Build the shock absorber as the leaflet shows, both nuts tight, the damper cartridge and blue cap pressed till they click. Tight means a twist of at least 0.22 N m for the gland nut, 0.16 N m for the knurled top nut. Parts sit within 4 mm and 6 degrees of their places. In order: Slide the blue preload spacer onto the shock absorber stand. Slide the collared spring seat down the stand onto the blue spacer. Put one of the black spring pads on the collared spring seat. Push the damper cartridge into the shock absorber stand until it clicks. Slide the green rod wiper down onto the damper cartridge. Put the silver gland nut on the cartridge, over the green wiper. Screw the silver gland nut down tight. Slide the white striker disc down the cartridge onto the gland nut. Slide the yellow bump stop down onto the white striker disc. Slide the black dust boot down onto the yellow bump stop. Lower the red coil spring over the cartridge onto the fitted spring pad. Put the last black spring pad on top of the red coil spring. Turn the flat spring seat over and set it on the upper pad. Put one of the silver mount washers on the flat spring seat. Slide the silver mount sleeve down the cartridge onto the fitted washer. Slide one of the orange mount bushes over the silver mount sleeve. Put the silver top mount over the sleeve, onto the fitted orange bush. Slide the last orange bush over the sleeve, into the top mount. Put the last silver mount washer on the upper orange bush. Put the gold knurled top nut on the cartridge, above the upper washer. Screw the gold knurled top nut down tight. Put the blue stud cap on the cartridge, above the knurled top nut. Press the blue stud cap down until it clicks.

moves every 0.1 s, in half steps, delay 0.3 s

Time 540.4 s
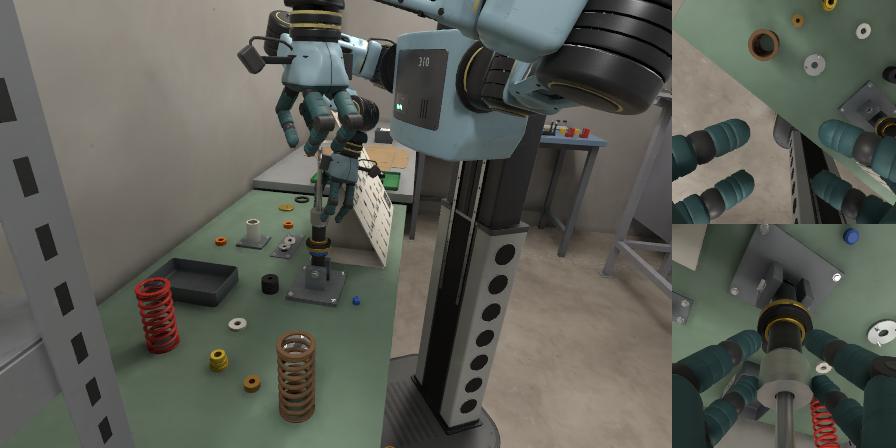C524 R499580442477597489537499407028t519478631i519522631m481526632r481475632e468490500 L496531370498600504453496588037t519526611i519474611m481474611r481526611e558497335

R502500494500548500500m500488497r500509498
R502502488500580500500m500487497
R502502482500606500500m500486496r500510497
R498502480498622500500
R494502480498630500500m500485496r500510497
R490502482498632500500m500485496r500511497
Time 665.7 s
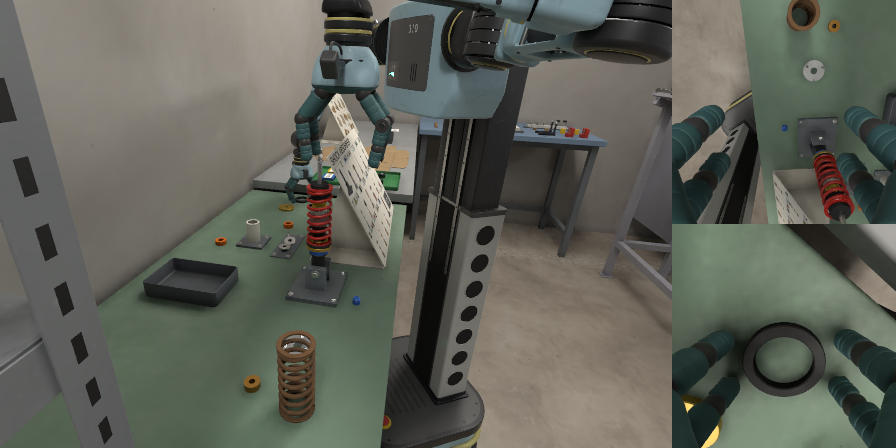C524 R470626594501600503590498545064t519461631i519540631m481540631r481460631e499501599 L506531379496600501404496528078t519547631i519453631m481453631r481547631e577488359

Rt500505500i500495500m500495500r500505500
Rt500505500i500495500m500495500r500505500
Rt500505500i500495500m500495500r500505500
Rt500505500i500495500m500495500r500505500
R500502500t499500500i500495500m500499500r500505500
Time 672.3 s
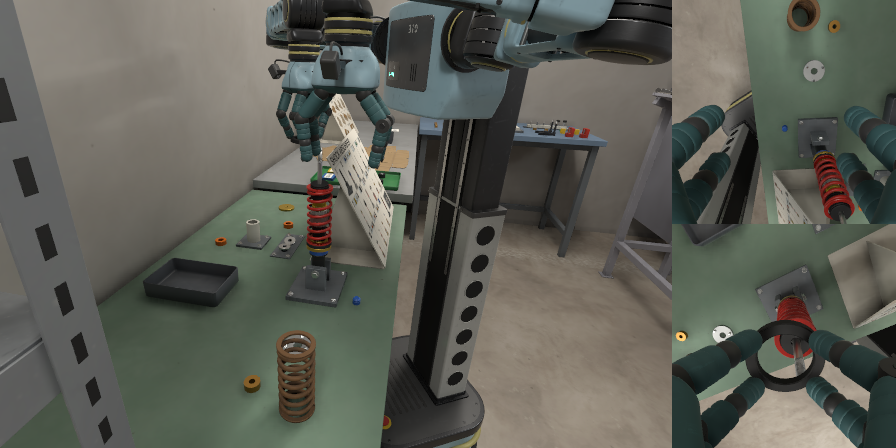C524 R487536445499600503557498582029t520478629i519524630m481524630r481478630e466485516 L506531379496600501404496528078t519547631i519453631m481453631r481547631e577488359

hold
R510500502
hold
hold
hold
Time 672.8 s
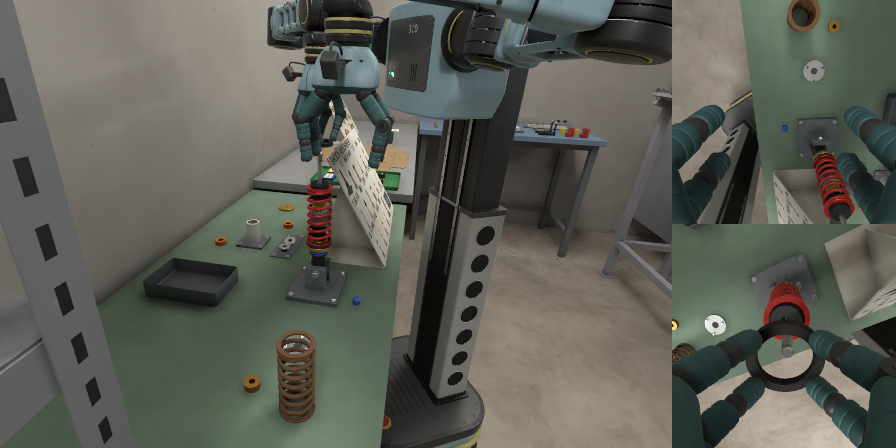C524 R492537444499600503555498583029t520478629i519524630m481524630r481478630e467485514 L506531379496600501404496528078t519547631i519453631m481453631r481547631e577488359

hold
hold
R502498506
hold
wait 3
R502504504
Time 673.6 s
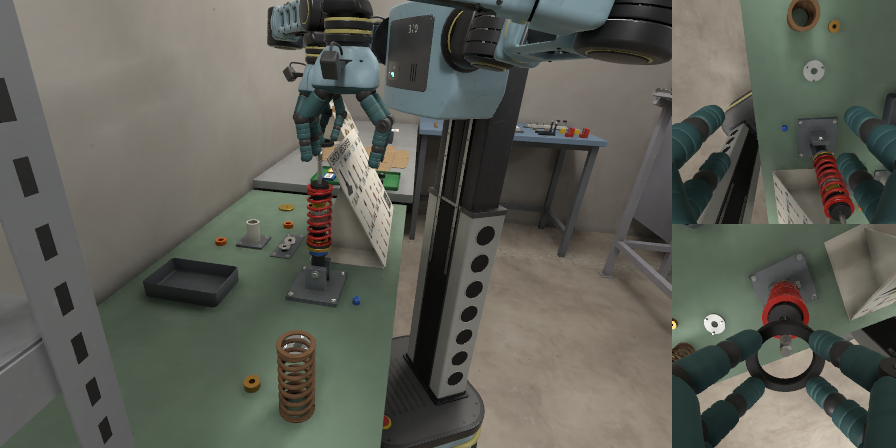C524 R493537444499600503555498583029t520478629i519524630m481524630r481478630e467485514 L506531379496600501404496528078t519547631i519453631m481453631r481547631e577488359

R504506504
R504508504
R504508504
R502510504
R502514502
R500524502
R500534502
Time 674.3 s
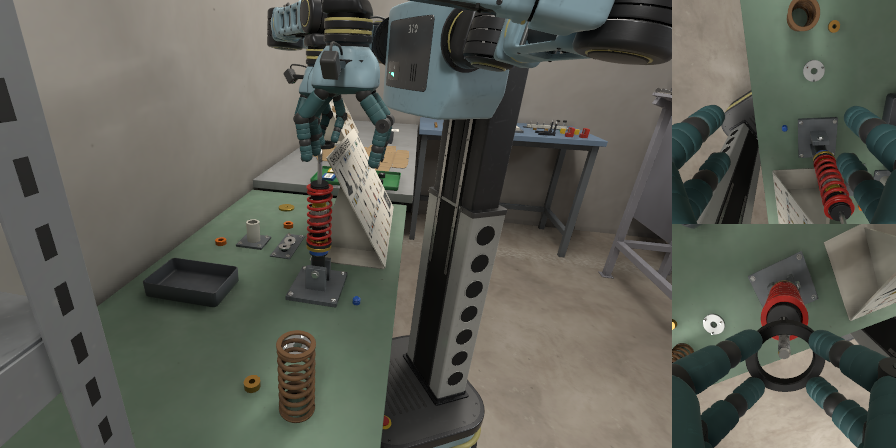C524 R493538444499600503555498583029t520478629i519524630m481524630r481478630e467486514 L506531379496600501404496528078t519547631i519453631m481453631r481547631e577488359

R500550502
R502562502
R502568504
R502564502
R502554504
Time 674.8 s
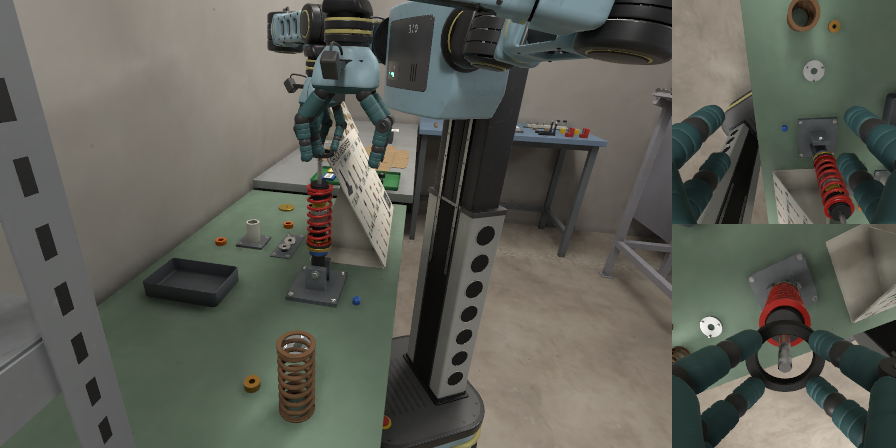C524 R493544444499600503555498583029t520478629i519524630m481524630r481478630e467488514 L506531379496600501404496528078t519547631i519453631m481453631r481547631e577488359

R502540504
R500530504
R500522504
R500520504
R500520504
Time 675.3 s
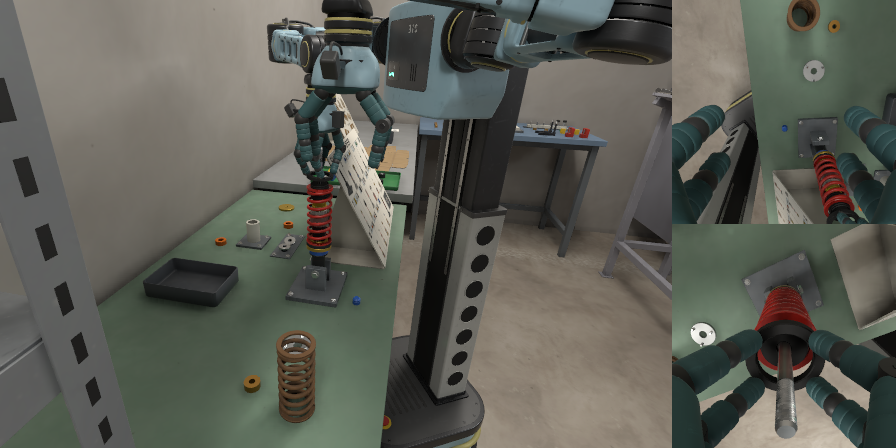C524 R493556444499600503555498583029t520478629i519524630m481524630r481478630e467494513 L506531379496600501404496528078t519547631i519453631m481453631r481547631e577488359

hold
Ri500470487
R502504504t499510497i500480493m500479493r500520492
Rt499494501i500499500m500499500r500499500
Rt499483502i500514501m500514501r500484501
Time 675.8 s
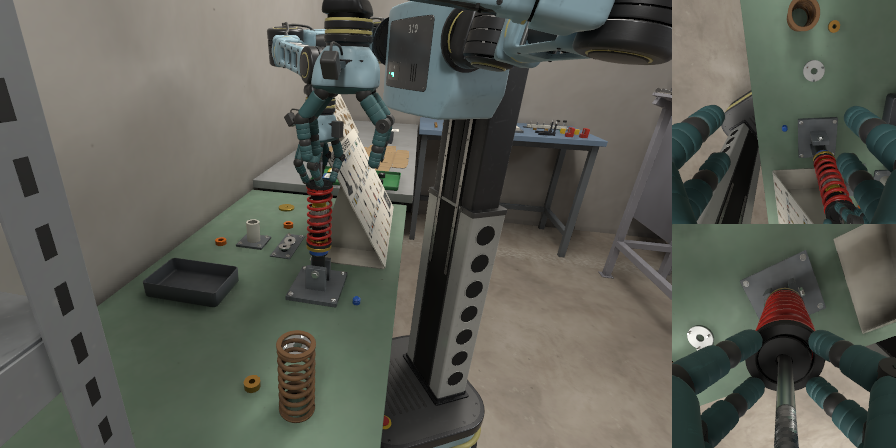C524 R493560444499600503555498583029t520478629i519524630m481524630r481478630e467495514 L506531379496600501404496528078t519547631i519453631m481453631r481547631e577488359

Rt499481502i500518501m500518501r500481501
Rt500486501i500519501m500520501r500480501
Rt500495500i500509500m500510500r500492500
R502498502i500502500m500502500r500499500
Rt500501500i500499500
